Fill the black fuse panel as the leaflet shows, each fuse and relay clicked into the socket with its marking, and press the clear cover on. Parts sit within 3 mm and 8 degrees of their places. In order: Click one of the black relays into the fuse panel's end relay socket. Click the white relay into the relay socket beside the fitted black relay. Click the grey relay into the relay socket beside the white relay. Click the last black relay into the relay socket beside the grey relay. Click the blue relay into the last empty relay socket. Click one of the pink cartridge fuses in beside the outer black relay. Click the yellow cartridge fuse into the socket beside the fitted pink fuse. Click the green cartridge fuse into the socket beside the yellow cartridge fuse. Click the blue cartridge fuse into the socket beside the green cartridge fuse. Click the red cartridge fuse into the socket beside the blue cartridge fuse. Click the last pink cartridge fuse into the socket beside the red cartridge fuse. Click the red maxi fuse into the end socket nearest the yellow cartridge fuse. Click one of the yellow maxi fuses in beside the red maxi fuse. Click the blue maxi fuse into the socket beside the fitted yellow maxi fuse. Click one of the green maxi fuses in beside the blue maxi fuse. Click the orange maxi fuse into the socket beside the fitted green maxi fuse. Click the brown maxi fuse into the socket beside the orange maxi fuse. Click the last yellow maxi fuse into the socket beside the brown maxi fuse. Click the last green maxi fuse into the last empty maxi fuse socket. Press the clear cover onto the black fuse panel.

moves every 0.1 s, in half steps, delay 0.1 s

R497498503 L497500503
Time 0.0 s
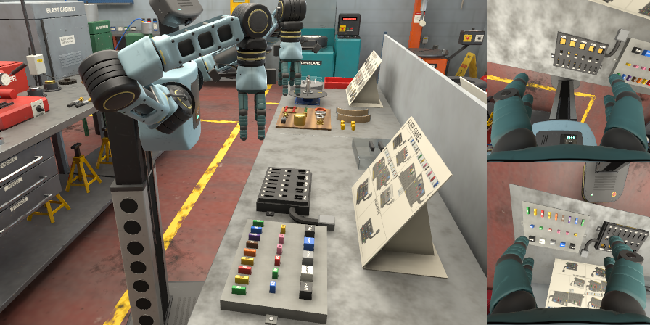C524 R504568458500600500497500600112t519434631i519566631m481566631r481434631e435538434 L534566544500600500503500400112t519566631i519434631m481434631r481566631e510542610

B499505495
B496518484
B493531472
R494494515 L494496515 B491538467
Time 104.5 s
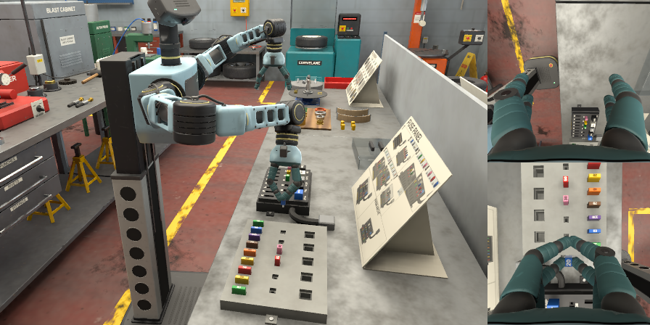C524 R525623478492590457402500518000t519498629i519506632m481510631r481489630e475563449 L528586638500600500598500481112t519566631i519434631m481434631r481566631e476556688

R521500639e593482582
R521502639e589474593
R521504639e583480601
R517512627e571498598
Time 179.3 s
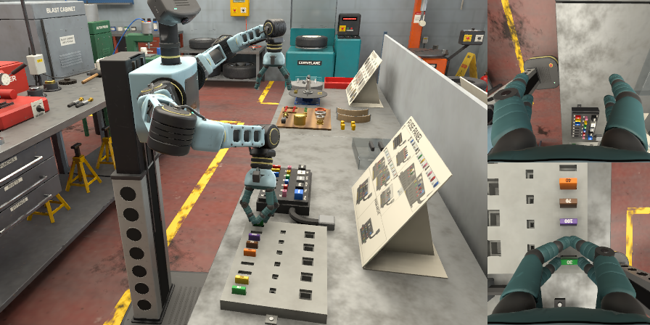C524 R508637472492590458402500518000t519497630i519506632m481520631r481482631e461566443 L528586638500600500598500481112t519566631i519434631m481434631r481566631e476556688

R507422534
R515432567e557460525
R522452596e590454543
R526474616e609458560
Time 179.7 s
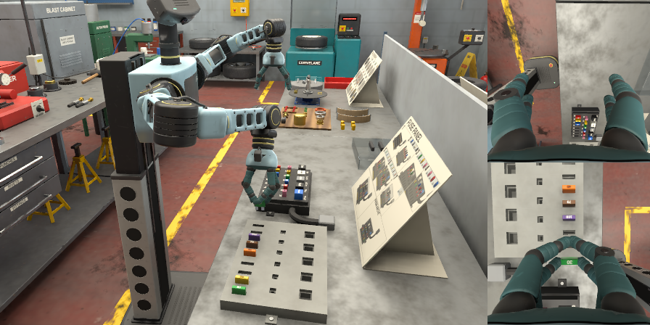C524 R510625479492591458402500518000t519497630i519506632m481520631r481482631e463562444 L528586638500600500598500481112t519566631i519434631m481434631r481566631e476556688

R529490626e614466573
R528498627
R528500627
R527500629
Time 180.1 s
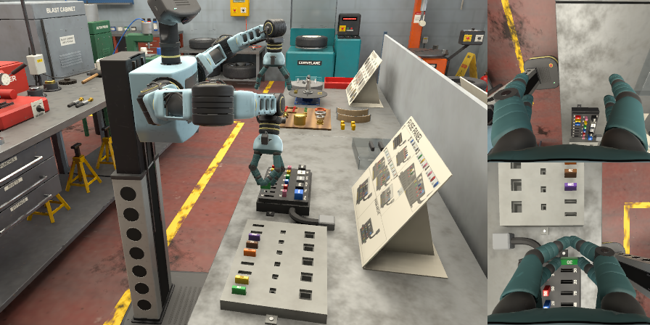C524 R515623500492590457402500519000t519497630i519506632m481520631r481482631e482556456 L529586638500600500598500481112t519566631i519434631m481434631r481566631e476556688

R527502629
R527506629
R526512618
R521522598
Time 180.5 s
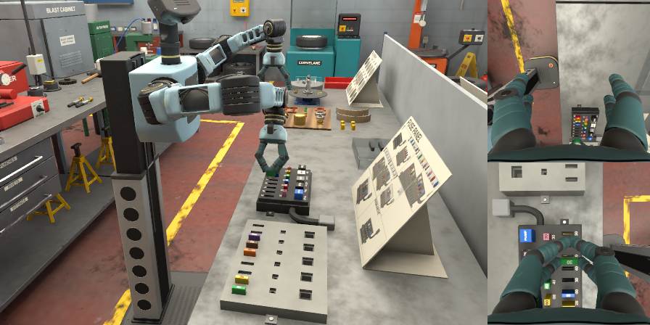C524 R520624521491590457402499519000t519497630i519506632m481520631r481482631e497555473 L528586638500600500598500481112t519566631i519434631m481434631r481566631e476556688

R514532569
R507536540
R502534516
R498526504
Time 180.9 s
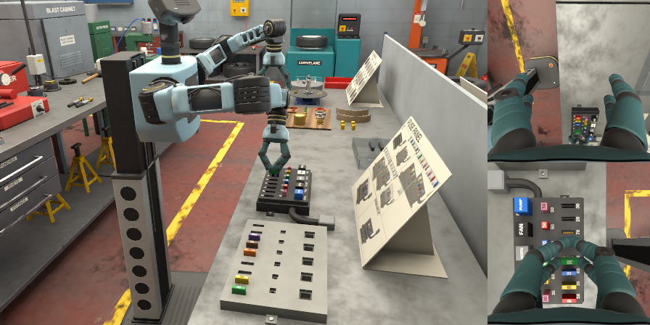C524 R522629533491590457402499519000t519497630i519506632m481520631r481482631e504558485 L528586638500600500598500481112t519566631i519434631m481434631r481566631e476556688

R498518499
R498510499
hold
R498502499
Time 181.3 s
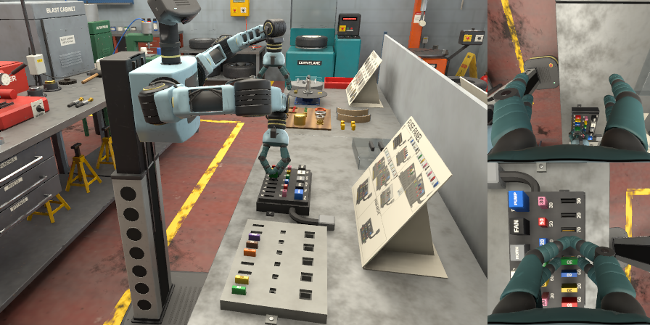C524 R523632533491590458402499519000t519497630i519506632m481520631r481482631e504560486 L528586638500600500598500481112t519566631i519434631m481434631r481566631e476556688

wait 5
R497500497
hold
hold
hold
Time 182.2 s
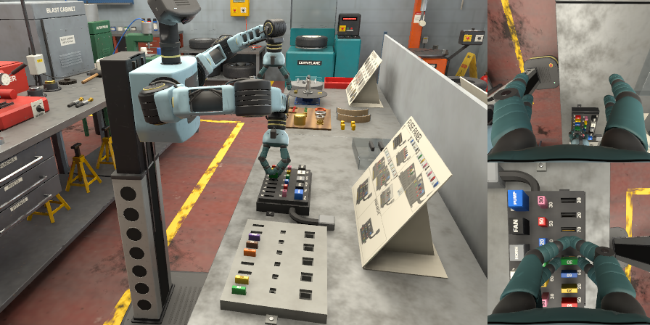C524 R522632533492590458402499519000t519497630i519506632m481520631r481482631e504560486 L528586638500600500598500481112t519566631i519434631m481434631r481566631e476556688

R499500497
R501502498
R499504497e500494504
R498506499e500494504
R498506499e501500503
